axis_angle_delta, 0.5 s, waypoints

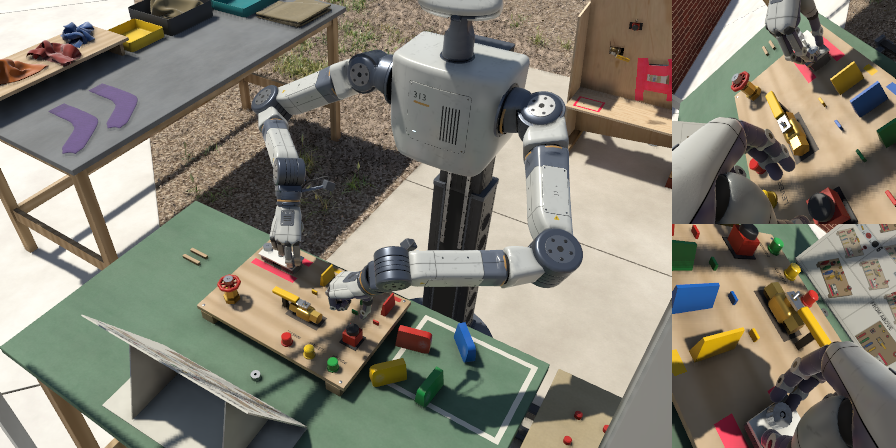R 432 -224 924, 0 -1 -100, 86 52 -1, 24, tips 15 28 124, 24 67 126, 5 66 125, -10 42 59, -22 40 54. L 550 29 992, 0 -1 -100, 0 100 -1, 41, tips 15 -19 124, 24 -75 126, 7 -74 125, -10 -40 66, -22 -39 60. Base. Camera 1294 532 2013, -61 -44 -65, -57 82 -3

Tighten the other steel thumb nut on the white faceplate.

right position: 0.3 -0.2 0.1; rotation: 0.01 0.01 1.00 52.6; gripper: 2.4; thumb: 0.0 0.0 0.0; index: 0.0 0.0 0.0; middle: 0.1 0.1 0.0; ring: 0.0 0.0 0.4; little: 0.1 0.0 0.4
left position: 0.1 0.1 0.0; gripper: 4.1; thumb: 0.0 0.0 0.0; index: 0.0 0.0 0.0; middle: 0.0 0.0 0.0; ring: 0.0 0.0 0.0; little: 0.0 0.0 0.0
base: 0.0 0.0 0.0
